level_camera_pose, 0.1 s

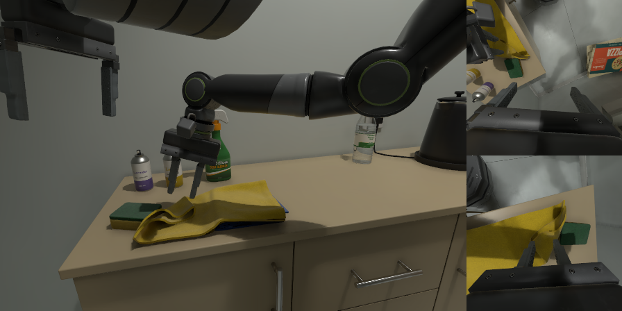R -117 207 450, -29 95 -7, -96 -29 -1, 36. L -226 20 324, -15 99 -4, -37 -9 -92, 110. Camera 286, -1 29 96, 100 4 0
R471552362471595493404471499036 L444505331485599496463491408110

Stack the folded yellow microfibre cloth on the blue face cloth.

R473552364471595492406470484036
